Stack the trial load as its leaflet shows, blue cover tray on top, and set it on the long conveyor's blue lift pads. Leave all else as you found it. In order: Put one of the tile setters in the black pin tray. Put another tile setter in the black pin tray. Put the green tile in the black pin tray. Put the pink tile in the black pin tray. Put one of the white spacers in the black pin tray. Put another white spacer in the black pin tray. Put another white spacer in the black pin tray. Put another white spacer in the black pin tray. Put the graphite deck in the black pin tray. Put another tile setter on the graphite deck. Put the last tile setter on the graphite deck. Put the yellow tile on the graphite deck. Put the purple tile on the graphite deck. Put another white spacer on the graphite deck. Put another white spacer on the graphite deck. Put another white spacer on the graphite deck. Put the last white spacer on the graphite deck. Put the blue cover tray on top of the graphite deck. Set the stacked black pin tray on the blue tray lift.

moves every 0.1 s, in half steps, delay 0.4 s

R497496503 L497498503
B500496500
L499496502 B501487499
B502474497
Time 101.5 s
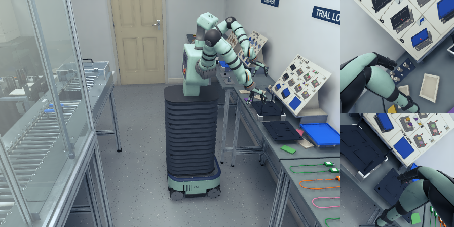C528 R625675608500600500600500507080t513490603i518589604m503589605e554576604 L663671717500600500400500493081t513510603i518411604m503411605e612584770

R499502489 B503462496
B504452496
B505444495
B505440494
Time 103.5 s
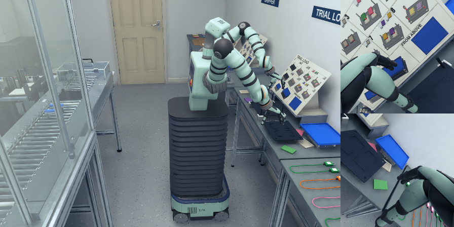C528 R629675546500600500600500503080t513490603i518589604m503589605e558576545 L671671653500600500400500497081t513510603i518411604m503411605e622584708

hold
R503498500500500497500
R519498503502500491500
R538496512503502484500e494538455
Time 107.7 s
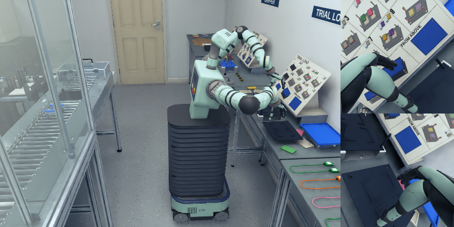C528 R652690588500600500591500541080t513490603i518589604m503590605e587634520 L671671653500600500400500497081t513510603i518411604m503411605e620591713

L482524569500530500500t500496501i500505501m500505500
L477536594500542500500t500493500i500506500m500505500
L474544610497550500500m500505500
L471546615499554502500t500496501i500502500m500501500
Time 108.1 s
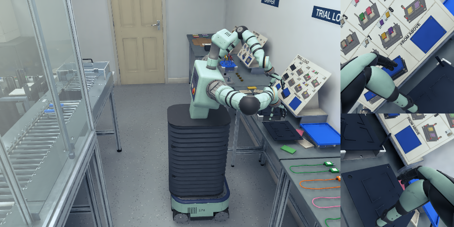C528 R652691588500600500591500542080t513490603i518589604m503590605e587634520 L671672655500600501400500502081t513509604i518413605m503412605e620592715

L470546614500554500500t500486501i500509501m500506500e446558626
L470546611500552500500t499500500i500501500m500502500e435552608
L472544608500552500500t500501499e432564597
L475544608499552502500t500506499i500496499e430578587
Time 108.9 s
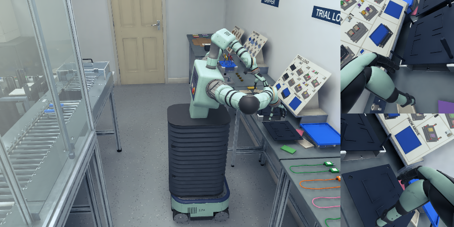C528 R652690588500600500591500541080t513490603i518589604m503590605e587634520 L660692700501600500428501569065t513499605i518422606m503421605e604613767

L473542607499552502500
L477540599499550502500
L483530575500538500500
L488518548500524500500
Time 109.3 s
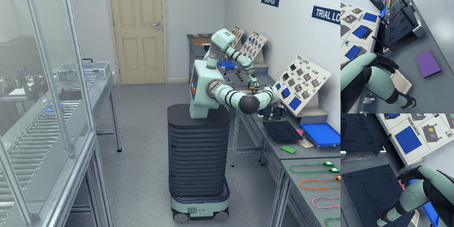C528 R652690588500600500591500542080t513490603i518589604m503590605e587634520 L654702726501600499461501592067t513501605i518421605m503421605e589627779

L493508523502512501500
hold
hold
hold
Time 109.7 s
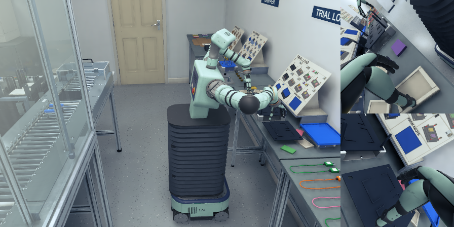C528 R652691588500600500591501541080t513490603i518589604m503590605e587634520 L649710745501600498492502600067t513501605i518421605m503421605e587632781

hold
L498496499
L497494497
hold
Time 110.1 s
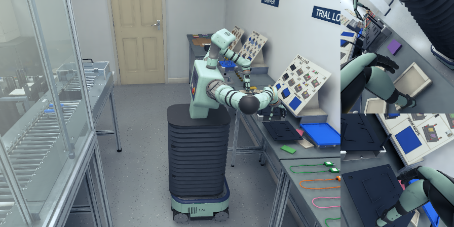C528 R652691588500600500591500541080t513490603i518589604m503590605e587634520 L649711747500600499495501600067t513501605i518421605m503421605e588632781

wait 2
L499504502
L499512502
L499516502499500502500
L498518499
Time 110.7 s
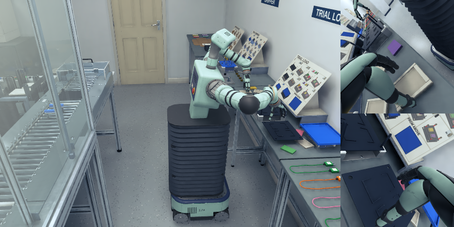C528 R652691588500600500591500541080t513490603i518589604m503590605e587634520 L649711747500600499495501600067t513501605i518421605m503421605e588632781

L498514499
L498506499
L497500500
L497498500
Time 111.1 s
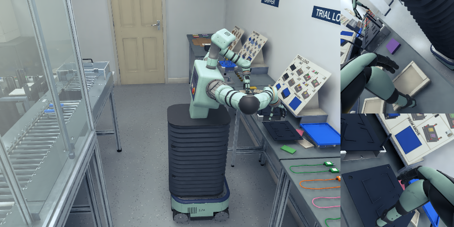C528 R652691588500600500591500541080t513490603i518589604m503590605e587634520 L649714747500600499495501600067t513501605i518421605m503421605e589633781

hold
hold
Lt500496500i500506500m500505500
hold
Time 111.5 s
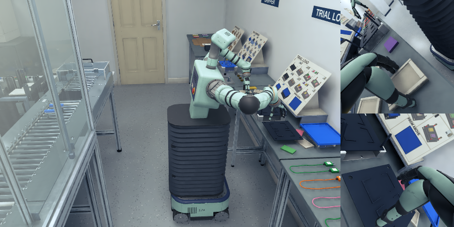C528 R652691588500600500591500541080t513490603i518589604m503590605e587634520 L649716747499600498495502600067t513501605i518421605m503421605e590634781

Lt500496500i500506500m500505500
Lt500496500i500506500m500505500
Lt500496500i500506500m500505500
Lt500496500i500502500m500505500
Lt500499500m500501500
Lt500492500i500505500m500501500
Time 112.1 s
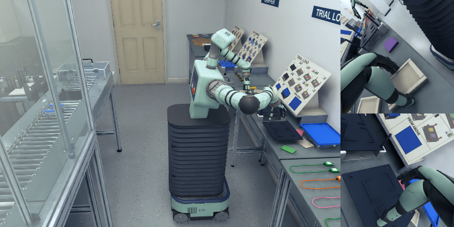C528 R652691588500600500591501541080t513490603i518589604m503590605e587634520 L649716747499600498495502600059t513497605i518426605m503425605e590634781

Lt500486500i500509500m500503500
Lt501482499i500511499m500505499
hold
Lt501482499i499512499m500506499
Lm500506499
hold
L500492494
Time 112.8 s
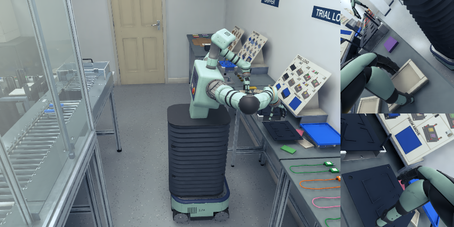C528 R652691588500600500591501541080t513490603i518589604m503590605e587634520 L649716747499600498495502600053t513495605i518429605m503429605e590634781

L502484483
L504474459
L508464427
R497498497 L512458401500502500500
L512456386
L514458380e551488475
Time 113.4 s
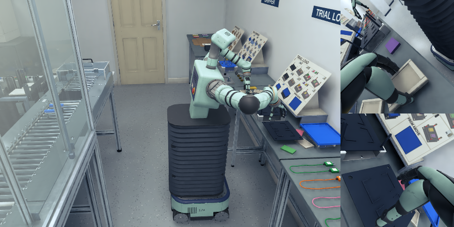C528 R652691589500600500591501541080t513490603i518589604m503590605e587634520 L649714744499600499495501600053t513495605i517430605m503429605e590634780

L516460378498500499500e561484466
L514468377e569484457
L513478376498502499500e577490448
L514484374e582494439
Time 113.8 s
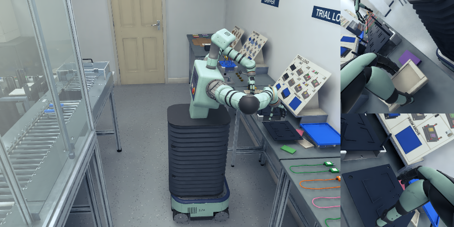C528 R652691588500600500591501541080t513490603i518589604m503590605e587634520 L652706722499600499496501600053t513495605i517429605m503429605e595632778

L515490373e583488423
L514496380
L512500391
L508504417
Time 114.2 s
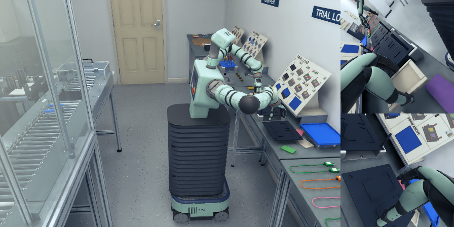C528 R652690588500600500591501541080t513490603i518589604m503590605e587634520 L656700695500600499497501600053t513495605i517429605m503429605e610629769

L505508451
L501506480
L500502494
L499498502
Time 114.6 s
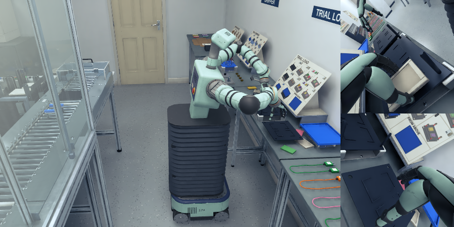C528 R652691588499600500591501541080t513490603i518589604m503590605e587634520 L659701669499600499497501600053t513495605i517429605m503429605e626626752

hold
hold
hold
hold
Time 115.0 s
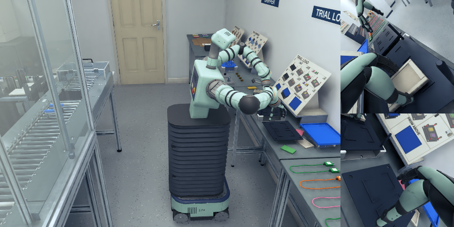C528 R652691588500600500591500542080t513490603i518589604m503590605e587634520 L660702664500600499497501600053t513495605i517429605m503429605e630627746

L497498503
hold
L497496503
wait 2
L499498502
L497500500
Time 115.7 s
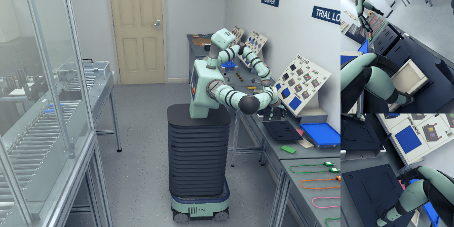C528 R652691588500600500591500541080t513490603i518589604m503590605e587634520 L660702665500600498497502600053t513495605i517429605m503429605e630627746

L498502499
L498504499500502503500
L497504500
L497504500500500500500
L497502500
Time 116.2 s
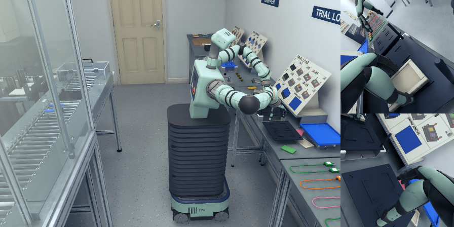C528 R652691588500600500591500541080t513490603i518589604m503590605e587634520 L660703665500600498497502600053t513495605i517429605m503429605e630628747

L497500500
L499500502
Le502496494
hold
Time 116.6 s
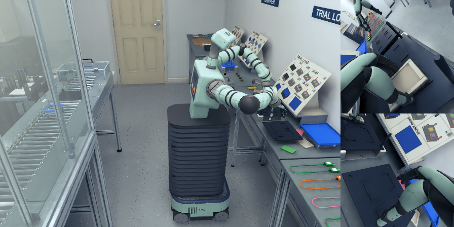C528 R652691588499600500591500541080t513490603i518589604m503590605e587634520 L660704664499600499497501600053t513495605i517429605m503429605e631629746

hold
Lt500487500i500509500m500504500
Lt500496500i500503500m500501500
Lt500501500i500499500m500499500
